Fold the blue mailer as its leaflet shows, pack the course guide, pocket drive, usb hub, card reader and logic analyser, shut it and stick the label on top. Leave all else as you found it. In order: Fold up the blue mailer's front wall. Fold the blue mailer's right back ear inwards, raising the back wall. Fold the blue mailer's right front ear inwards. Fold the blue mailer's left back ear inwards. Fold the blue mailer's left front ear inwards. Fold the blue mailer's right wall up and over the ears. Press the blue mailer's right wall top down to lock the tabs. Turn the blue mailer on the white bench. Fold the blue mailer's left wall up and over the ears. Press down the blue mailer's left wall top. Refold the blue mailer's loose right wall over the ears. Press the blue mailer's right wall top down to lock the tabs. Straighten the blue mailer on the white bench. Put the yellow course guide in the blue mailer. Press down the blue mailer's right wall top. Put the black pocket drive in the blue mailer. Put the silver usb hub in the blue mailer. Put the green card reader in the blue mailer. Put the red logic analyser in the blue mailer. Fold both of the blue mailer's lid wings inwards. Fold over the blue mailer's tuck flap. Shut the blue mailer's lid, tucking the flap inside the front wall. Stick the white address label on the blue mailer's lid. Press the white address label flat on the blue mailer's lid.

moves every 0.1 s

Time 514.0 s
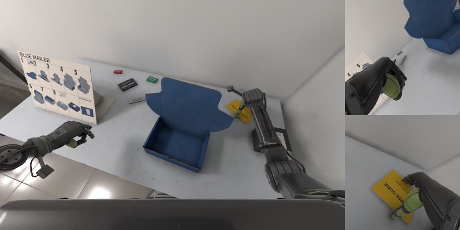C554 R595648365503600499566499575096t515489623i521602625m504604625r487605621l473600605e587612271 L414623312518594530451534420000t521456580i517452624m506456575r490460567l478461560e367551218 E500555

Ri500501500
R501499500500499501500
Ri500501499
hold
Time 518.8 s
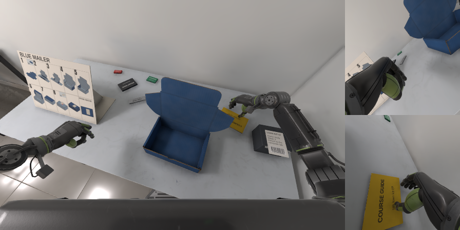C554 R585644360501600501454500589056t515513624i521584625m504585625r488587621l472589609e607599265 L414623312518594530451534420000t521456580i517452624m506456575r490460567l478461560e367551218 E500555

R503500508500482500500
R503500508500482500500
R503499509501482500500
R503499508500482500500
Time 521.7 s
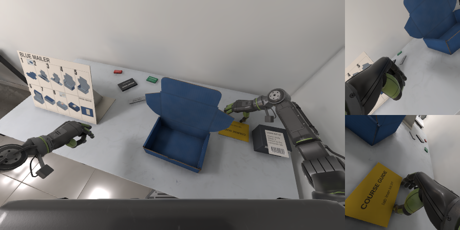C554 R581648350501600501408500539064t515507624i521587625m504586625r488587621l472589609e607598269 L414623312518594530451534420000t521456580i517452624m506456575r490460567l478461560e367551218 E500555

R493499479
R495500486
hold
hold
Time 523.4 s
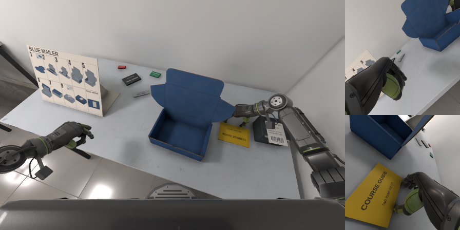C555 R578648343500600501408500539064t515507624i521586625m504586625r488587621l472589609e610598265 L414623310517594529451534420000t521456580i517452624m506456575r490460567l478461560e367551218 E500555

R499498498t500500501 B443521501
B440522501
B438522501
B439522500
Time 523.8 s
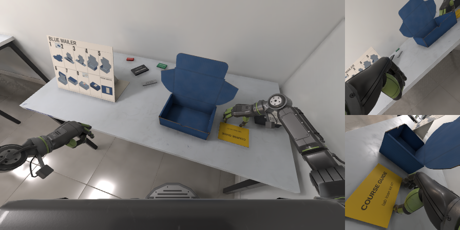C554 R579648344500600501408500539064t515507625i521586625m504586625r488587621l472589609e610598267 L414623312518594530451534420000t521456580i517452624m506456575r490460567l478461560e368551221 E500555

B443521500
Rt500500499 B449519501
Rt500501499i500498500m500499500 B456516501
R501501503500500500500t500506500i500496500m500498500 B465513500
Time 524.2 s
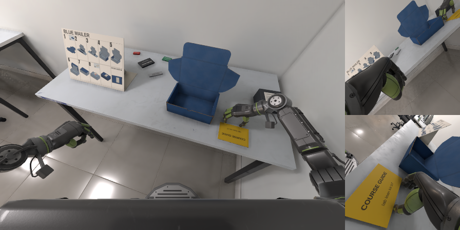C554 R579648345500600502408500539062t515508624i521585625m504586625r488587621l472589609e610598267 L414623312518594530451535420000t521456580i517452624m506456575r490460567l478461560e368551221 E500555

Rt500507500i500497500 B476509500
Rt500498500i500502500m500501500 B488504500
hold
hold
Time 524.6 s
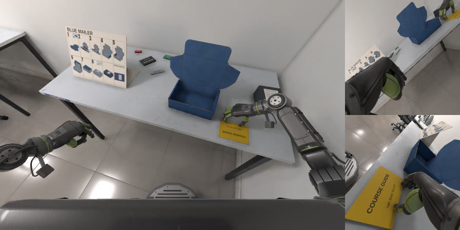C554 R578648345500600502408500539062t516509624i521585625m504586625r488587621l472589609e609598265 L414623312518594530451535420000t521456580i517452624m506456575r490460567l478461560e367551219 E500555

hold
R501501498i500501500
hold
Rt499499500
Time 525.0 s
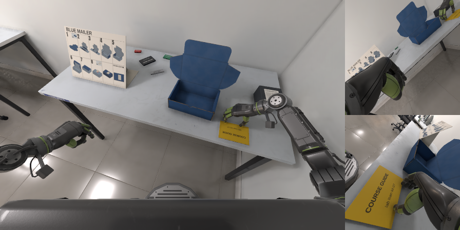C554 R578648345500600502408500539064t515508624i521586625m504586625r488587621l472589609e609598264 L414623312518594530451535420000t521456580i517452624m506456575r490460567l478461560e367551218 E500555

hold
hold
R501498503t500498500
R503496506
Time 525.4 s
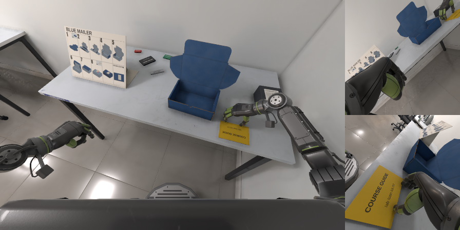C554 R579647346500600501408500539065t515507624i521586625m504586625r488587621l472589609e609598264 L414623312518594530451535420000t521456580i517452624m506456575r490460567l478461560e367551218 E500555

R507497509500499500500t500499500
R511499510500498500500t500501500
R508501506
R503502501
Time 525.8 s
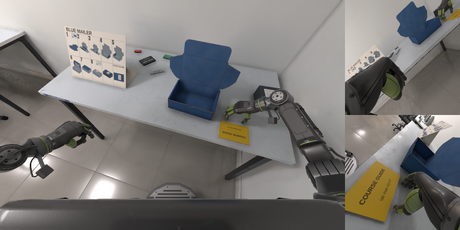C554 R582647349500600501407500537064t515507624i521586625m504586625r488587621l472589609e608597268 L414623312518594530451534420000t521456580i517452624m506456575r490460567l478461560e367551218 E500555

R500503499
R500502498
R498501493
R496499487
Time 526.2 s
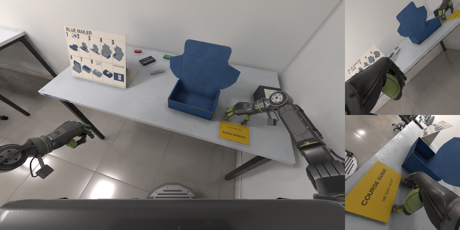C554 R581649347500600501407500537064t515507624i521586625m504586625r488587621l472589609e608598267 L414623312518594530451534420000t521456580i517452624m506456575r490460567l478461560e367551218 E500555

R495500483
R495500483
R495499483
R495499483
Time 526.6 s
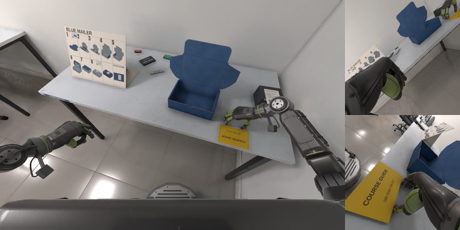C554 R579648340501600501407500537064t515507624i521586625m504586625r488587621l472589609e610598261 L414623312518594530451534420000t521456580i517452624m506456575r490460567l478461560e367551218 E500555

R495499483
R496500484500500500500
R497500487
R497499491
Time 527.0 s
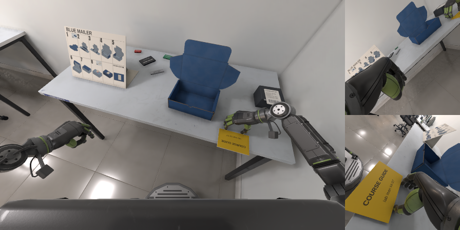C554 R577649334501600501407500537064t515507624i521586625m504586625r488587621l472589609e613597255 L414623312518594530451535420000t521456580i517452624m506456575r490460567l478461560e366551218 E500555

R498499495
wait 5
R500500500
hold
hold
hold
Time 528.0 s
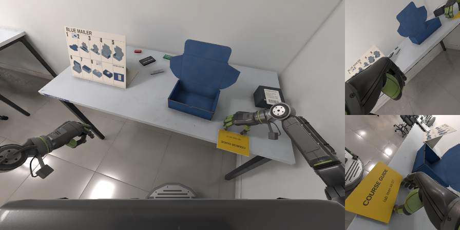C554 R577649333501600501407500537064t515507624i521586625m504586625r488587621l472589609e613597254 L414623312518594530451534420000t521456580i517452624m506456575r490460567l478461560e367551218 E500555

R501493503
R502487505
R502489504
hold
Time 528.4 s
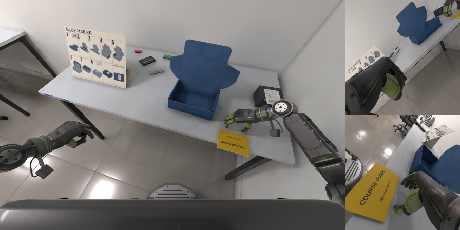C554 R577645335501600501407500537064t515507624i521586625m504586625r488587621l472589609e614596255 L414623312518594530451534420000t521456580i517452624m506456575r490460567l478461560e367551218 E500555

hold
hold
Re496505499
Re487516498
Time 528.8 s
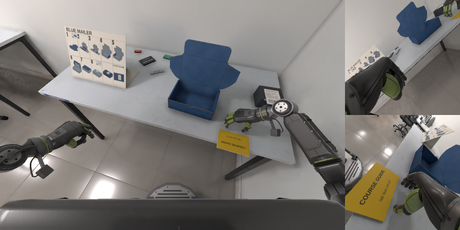C554 R577645335501600502407500537064t515507624i521586625m504586625r488587621l472589609e613597255 L414623312518594530451534420000t521456580i517452624m506456575r490460567l478461560e366551218 E500555

Re480523499
Re476525500
Re474524502
Re472522503
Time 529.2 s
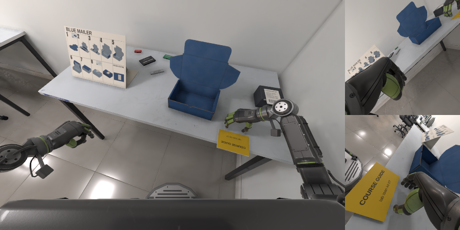C554 R577645335500600501407500537064t515507624i521586625m504586625r488587621l472589609e603607255 L414623312518594530451534420000t521456580i517452624m506456575r490460567l478461560e367551218 E500555

Re471520505
Re478514505
hold
hold
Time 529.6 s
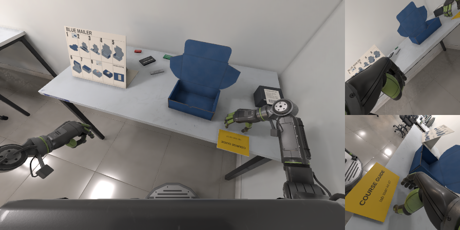C554 R577645335500600501407500537064t515507624i521586625m504586625r488587621l472589609e595613257 L414623312518594530451535420000t521456580i517452624m506456575r490460567l478461560e367551218 E500555

hold
R498484500501506503500t500502500i500499500r500495500l500495500
R494469500502513506500t501511500i500494500m500497500
R492466498503515507500t500505500i500495500m500495500l500499499
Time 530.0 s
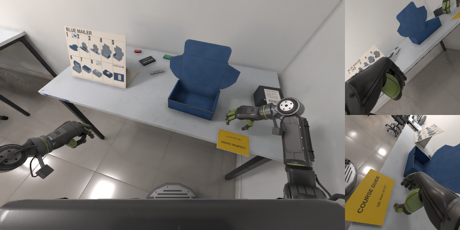C554 R575637335495600504412494548056t515513624i521583625m504584625r488583621l472584610e594613255 L414623312518594530451534420000t521456580i517452624m506456575r490460567l478461560e367551218 E500555

R491471497505515507500t501512499i500493500m500496500l500500499
R490478494507515507500t500498500i500499500
R489484492508514507500l500499500
R490490491508514507500e478514475
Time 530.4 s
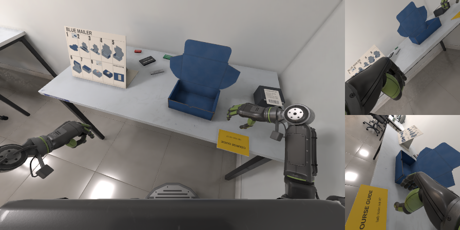C554 R571628333487598516426480564053t515513624i521581625m504582625r488582621l472584609e590617247 L414623312518594530451534420000t521456580i517452624m506456575r490460567l478461560e367551218 E500555

R491493490507514507500
R493496489507514507500
R494499488506515507500
R495504488505515507500
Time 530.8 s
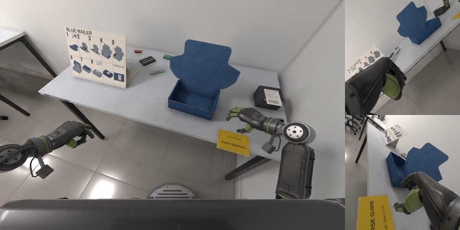C554 R567627329482594529444466576054t515512624i521581625m504582625r488582621l472584609e579623235 L414623312518594530451535420000t521456580i517452624m506456575r490460567l478461560e367551218 E500555

R496508489504515507500e473505468
R495510489504515508500e478501465
R494511488504515508500e480498462
R494511487504515507500e478495462
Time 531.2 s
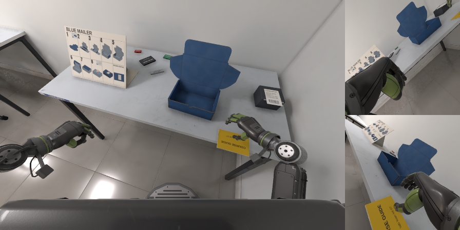C554 R565631324479590538467457584054t515512624i521581625m504582625r488582621l472584609e569623221 L414623312518594530451535420000t521456580i517452624m506456575r490460567l478461560e367551218 E500555

R494510487505515507500e476492462
R494507486506515506500e475489463
R495505485507515505500e474487463
R496503486508515503500e476485465
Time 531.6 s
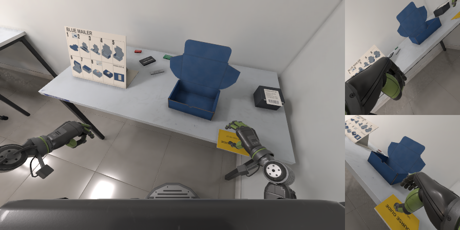C554 R562634318482584551490447584054t515512624i521581625m504582625r488582621l472584609e558619205 L414623312518594530451535420000t521456580i517452624m506456575r490460567l478461560e367551218 E500555

R498501487509515502500e480483467
R500497489511514501500e487482471
R502493491512513501500e494482474
R503490493513511500500
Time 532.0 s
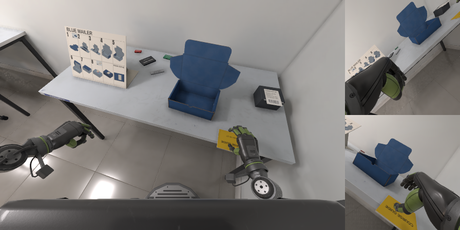C554 R563631314493574567507434574054t515512624i521581625m504582625r488582621l472584609e553612192 L414623312518594530451535420000t521456580i517452624m506456575r490460567l478461560e367551218 E500555

R504488494514510499500
R506487496514510498500
R507487496514509497500
R508491494515509496500
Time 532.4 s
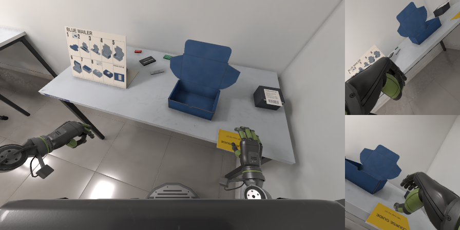C554 R565625312506558581513419557054t515512624i521581625m504582625r488582621l472584609e560606186 L414623312518594530451535420000t521456580i517452624m506456575r490460567l478461560e367551218 E500555

R507498490515509496500
R503510483514507495500
R498521477513506493500
R493527473512503493500
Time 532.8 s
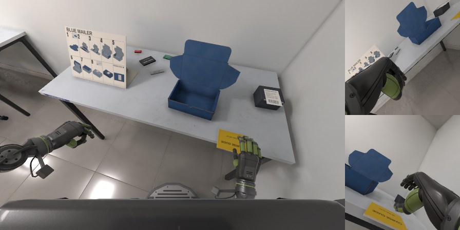C554 R566630304519540590511408538054t515512624i521581625m504582625r488582621l472584609e571603185 L414623312518594530451535420000t521456580i517452624m506456575r490460567l478461560e367551218 E500555

R490528473511500493500
R493527481510501495500
R498525491510503497500
R502524496510504498500
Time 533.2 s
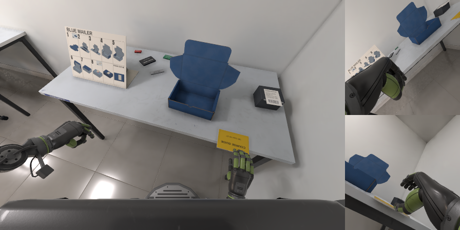C554 R563641297523524594505403523054t515512624i521581625m504582625r488582621l472584609e571607189 L414623312518594530451535420000t521456580i517452624m506456575r490460567l478461560e367551219 E500555

R503524497510504498500
R503524500509504498500e495520525
R502521504508504498500e500519528
R502513504504503498500
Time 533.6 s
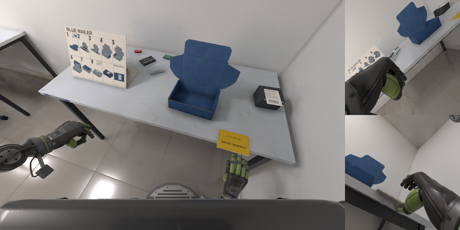C554 R564649296529510595503401510054t515512624i521581625m504582625r488582621l472584609e569615199 L414623312518594530451535420000t521456580i517452624m506456575r490460567l478461560e367551218 E500555

R502505502501501499500
hold
R501499501
hold
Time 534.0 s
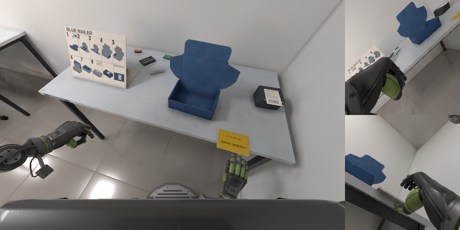C554 R564650296529510595502400510054t515512624i521581625m504582625r488582621l472584609e568616201 L414623312518594530451535420000t521456580i517452624m506456575r490460567l478461560e367551218 E500555

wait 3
R501500502
hold
hold
R501501501
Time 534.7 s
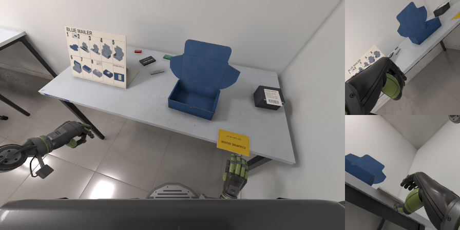C554 R565650297529510595502401510054t515512624i521581625m504582625r488582621l472584609e568616201 L414623312518594530451535420000t521456580i517452624m506456575r490460567l478461560e367551218 E500555

hold
hold
R505501511
R508503522
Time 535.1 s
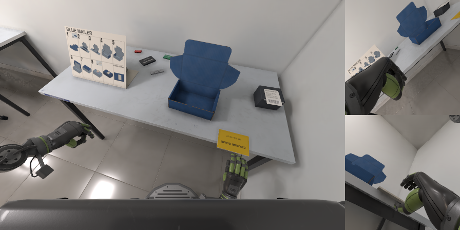C554 R565650298529510595502401510054t515512624i521581625m504582625r488582621l472584609e569616202 L414623312518594530451535420000t521456580i517452624m506456575r490460567l478461560e367551218 E500555

R510504528
R509504526
R507502520
R505501513
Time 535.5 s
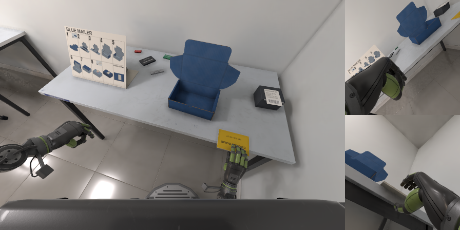C554 R568652308529510595502400510054t515512624i521581625m504582625r488582621l472584609e569620209 L414623312518594530451535420000t521456580i517452624m506456575r490460567l478461560e367551218 E500555

R503500507
hold
hold
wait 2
R500499501
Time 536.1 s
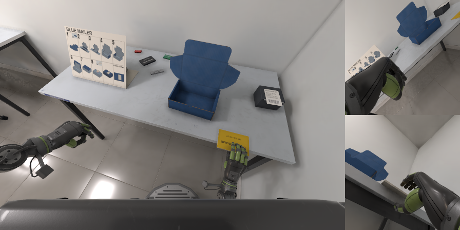C554 R569652310529510595502401510054t515512624i521581625m504582625r488582621l472584609e569620211 L414623312518594530451535420000t521456580i517452624m506456575r490460567l478461560e367551218 E500555

R500499502
hold
hold
hold
Rt500505500i500495500m500495500r500495500l500494500
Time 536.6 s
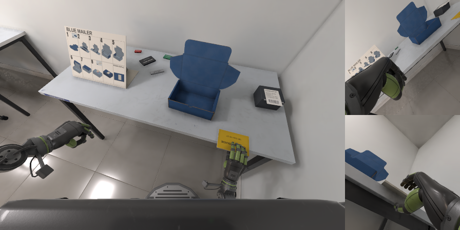C554 R569652311529510595502401510054t515512624i521581625m504581625r488582621l472583609e569620211 L414623312518594530451535420000t521456580i517452624m506456575r490460567l478461560e367551218 E500555

hold
Rt500505500i500495500m500495500r500495500l500494500
Rt500504500i500495500m500495500r500495500l500494500
Rt500504500i500495500m500496500r500495500l500494500
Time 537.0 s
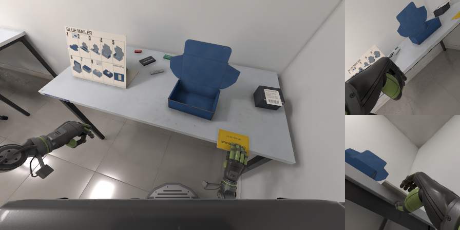C554 R569652311529510595502401510040t515519624i521573625m504574625r488575621l472574609e569620211 L414623312518594530451535420000t521456580i517452624m506456575r490460567l478461560e367551218 E500555

Rt500504500i500495500m500496500r500495500l500494500
Rt500504500i500496500m500496500r500495500l500494500
Rt500504500i500496500m500496500r500495500l500495500
Rt500504500i500496500m500496500r500496500l501495500
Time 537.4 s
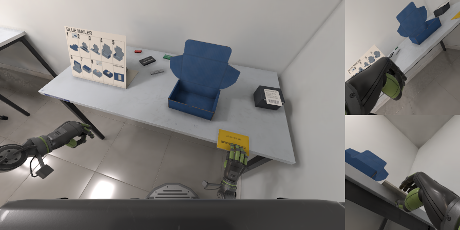C554 R569652311529510595502401510030t515523624i521568625m504569625r488569621l472567609e569620211 L414623312518594530451535420000t521456580i517452624m506456575r490460567l478461560e367551218 E500555

Rt500504500i500496500m500496500r500496500l501495500
Rt500504500i500496500m500496500r500496500l500495500
Rt499504500i500495500m500496500r500496500l500495500
Rt499505500i500495500m500496500r500496500l500495500
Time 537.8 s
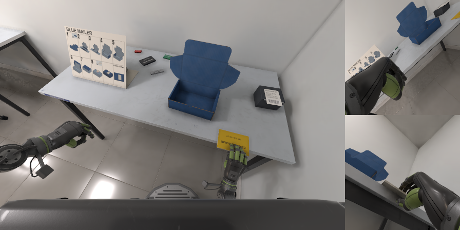C554 R569652311529510595502401510020t515528624i521562625m504564625r488564621l472561609e569620211 L414623312518594530451535420000t521456580i517452624m506456575r490460567l478461560e367551218 E500555

Rt500505500i500495500m500496500r500496500l500495500
Rt500505500i500495500m500496500r500496500l500495500
Rt500505500i500495500m500496500r500496500l500495500
Rt500505500i500495500m500495500r500495500l500496500
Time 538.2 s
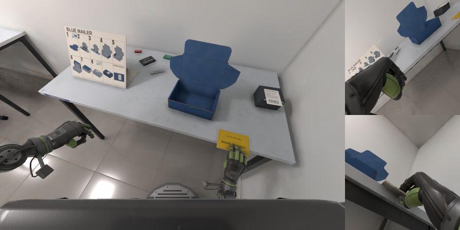C554 R569652311529510595502401510009t515534624i521557626m504559625r488558621l472554609e569620211 L414623312518594530451535420000t521456580i517452624m506456575r490460567l478461560e367551218 E500555

Rt500505500i500495500m500495500r500495500
Rt500505500i500500499m500495500r500495500
Rt500505500i500501499m500495500r500495500
Rt500505498i500495498m500499499l500498500
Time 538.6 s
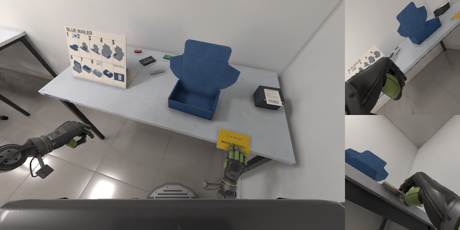C554 R569651310529510595502400510003t515537625i521556625m504555626r487554622l472553609e569620211 L414623312518594530451535420000t521456580i517452624m506456575r490460567l478461560e367551218 E500555

Rt502517493i499488497m500496497r500497499
Rt503527487i499484494m500493496r501495498
Rt504531485i498483493m500492496r501494498
Rl501498499
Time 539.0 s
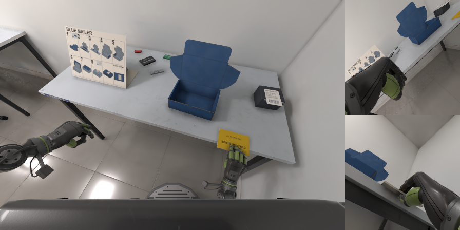C554 R569651311529510595502400510000t515539624i518553625m504554625r487553622l472552609e569620211 L414623312518594530451535420000t521456580i517452624m506456575r490460567l478461560e367551218 E500555

R501498500r501494497
R501494499i503483493
R501490498l501499500
R501487498
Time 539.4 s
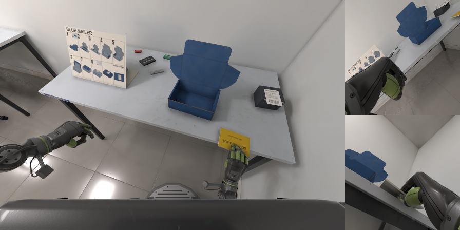C554 R569648310529510595502401510000t515540624i516554625m503553624r488551621l472550609e570619209 L414623312518594530451535420000t521456580i517452624m506456575r490460567l478461560e367551218 E500555

R500486499t504529486i503481492m501494497r500497499
R500485500
R500488500
R501494500t500528486l500499500
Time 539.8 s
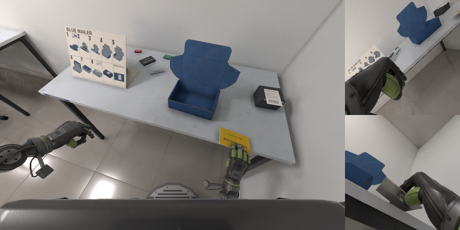C554 R568643309529510595502401510000t518540624i522555626m504553624r487551621l473550609e571617205 L414623312518594530451535420000t521456580i517452624m506456575r490460567l478461560e367551218 E500555

hold
hold
hold
R501491502499500501500
R501482503497500501500t498528487r501497499l501500500e506492489
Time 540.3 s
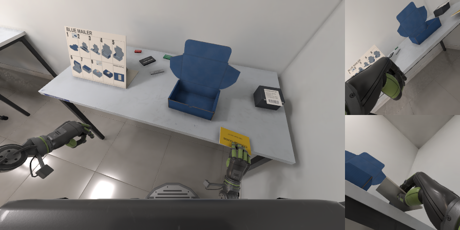C554 R569642310529511595503401510000t518540624i522555626m504553624r487551621l472550609e571617204 L414623312518594530451535420000t521456580i517452624m506456575r490460567l478461560e367551218 E500555

R501478504495500501500
R501479505495500502500
R501480507495500502500l501499499
R500481510494500502500
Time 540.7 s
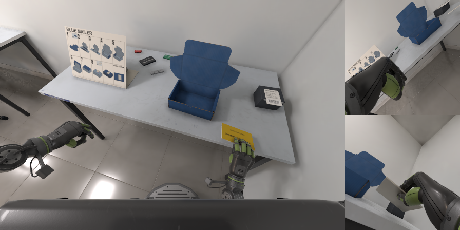C554 R569633312529519594505402518000t517540624i523555626m504553624r488551622l473550609e572613199 L414623312518594530451535420000t521456580i517452624m506456575r490460567l478461560e367551218 E500555

R499481512494500502500
R498483512494500502500t497527486i497480490m500495498
R499489508496500501500
hold
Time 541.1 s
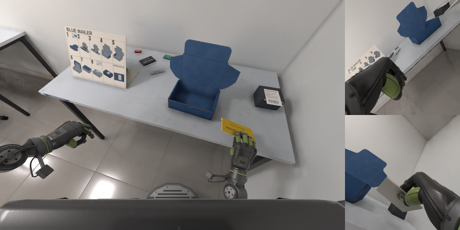C554 R568627316528527592507404526000t517540624i521555626m504553625r488551622l473550609e570613196 L414623312518594530451535420000t521456580i517452624m506456575r490460567l478461560e367551218 E500555

hold
R501500500t497526487i499478490r501496498
hold
hold
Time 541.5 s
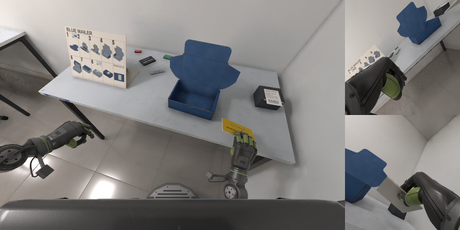C554 R568627316528527592507404526000t516541624i520555626m504553625r488551621l473550609e570613196 L414623312518594530451535420000t521456580i517452624m506456575r490460567l478461560e367551218 E500555

hold
Re509500503
Re523498507
Re532496512
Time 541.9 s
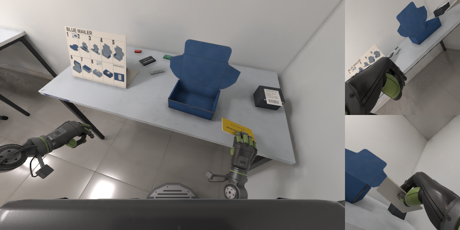C554 R568627316528527592507404526000t516541624i520555626m504553625r488551621l473550609e575612198 L414623312518594530451535420000t521456580i517452624m506456575r490460567l478461560e367551218 E500555

Rt496526487r500497499e534495515
Re534495518
Rl499500500e533494520
R500496503e531493521
